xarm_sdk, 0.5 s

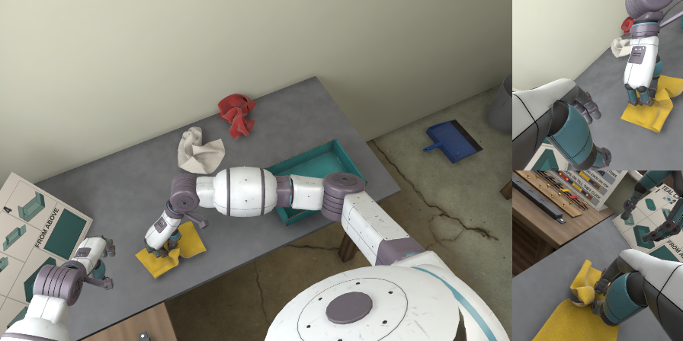R 685 177 759, 1 0 -100, -4 100 0, 0, tips 23 52 150, 30 71 153, 6 71 153. L 675 347 875, 0 0 -100, -91 42 0, 59, tips 21 -18 153, 30 -97 155, 6 -98 155. Base. Camera 112 144 2007, 46 -24 -85, -51 -86 -4
right.set_servo_cartesian([684.5, 176.8, 759.2, -180.0, 0.4, -177.6])
right.set_gripper_position(0)
right.move_thumb(22.6, 52.3, 150.4)
right.move_index(30.0, 70.9, 153.2)
right.move_middle(5.7, 71.0, 152.9)
left.set_servo_cartesian([675.3, 346.7, 874.7, -180.0, -0.2, -114.7])
left.set_gripper_position(422)
left.move_thumb(21.1, -18.0, 153.3)
left.move_index(30.1, -97.1, 154.6)
left.move_middle(6.2, -97.8, 154.8)
base.move(0.0, 0.0, 0.0)

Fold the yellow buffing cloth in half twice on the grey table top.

right.set_servo_cartesian([685.2, 175.5, 772.0, -179.5, 0.3, -177.5])
right.move_thumb(23.6, 68.4, 144.2)
right.move_index(29.1, 57.0, 148.0)
right.move_middle(6.6, 66.4, 150.7)
left.set_servo_cartesian([676.0, 346.9, 874.1, -180.0, -0.2, -114.7])
left.set_gripper_position(425)
left.move_thumb(21.2, -18.0, 153.3)
left.move_index(30.1, -97.5, 154.7)
left.move_middle(6.2, -98.0, 154.8)
